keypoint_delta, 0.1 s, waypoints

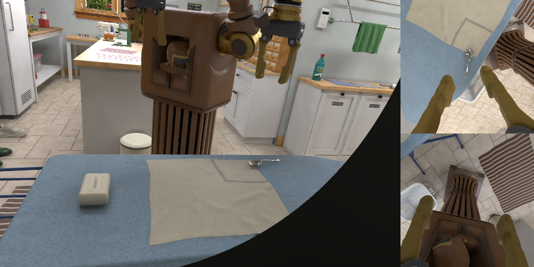R -156 62 894, -1 100 0, -85 -1 53, 100. L 183 92 653, -1 100 1, -82 -1 57, 42. Camera 1235, 4 37 93, 99 -12 0

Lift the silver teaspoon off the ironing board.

R501499499 L539653541523500500481499497
